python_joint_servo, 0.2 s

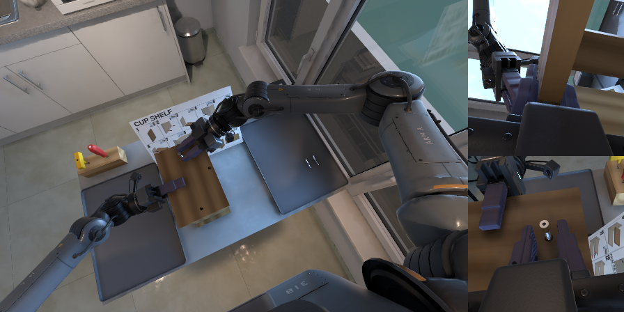R joints 69 37 -94 95 -26 24 54, 469 37 350, -9 88 -46, 100 9 -2, 27. L joints 37 56 -79 99 -9 47 -51, 388 79 321, 0 -100 0, 0 0 -100, 20. Torso joints 640. Base. Camera 209 -21 945, 30 -13 -94, -40 -92 0
right.servo_j([1.210, 0.648, -1.647, 1.653, -0.455, 0.417, 0.944])
right.gripper.move(0.027)
left.servo_j([0.641, 0.969, -1.377, 1.723, -0.161, 0.821, -0.887])
left.gripper.move(0.020)
torso.move(0.640)
base.move(0.000, 0.000, 0.000)

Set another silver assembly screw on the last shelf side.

right.servo_j([1.212, 0.654, -1.646, 1.656, -0.457, 0.419, 0.944])
left.servo_j([0.640, 0.969, -1.377, 1.722, -0.159, 0.822, -0.886])
left.gripper.move(0.000)
